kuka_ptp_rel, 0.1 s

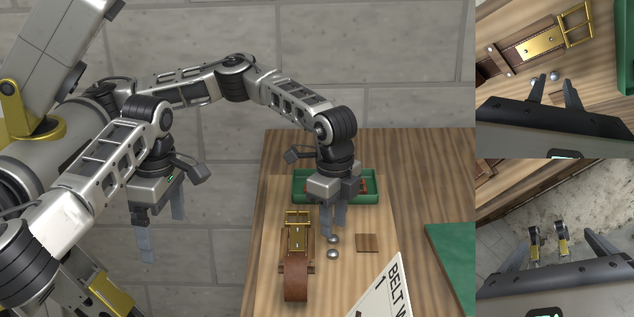R joints 112 39 -81 117 -64 102 -98, 330 -117 162, 0 0 -100, 0 -100 0, 110. L joints 103 17 -104 60 -74 88 18, 563 117 56, 0 0 -100, 39 92 0, 34. Torso joints 254. Camera 740 -880 764, -30 82 -48, 95 31 -6

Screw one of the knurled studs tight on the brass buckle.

R: PTP_REL {A1 0.04, A2 0.02, A3 0.03, A4 0.08, A5 0.03, A6 -0.01, A7 0.06}
L: PTP_REL {A1 -0.46, A2 0.11, A3 -0.17, A4 0.39, A5 -0.28, A6 -0.60, A7 0.25}
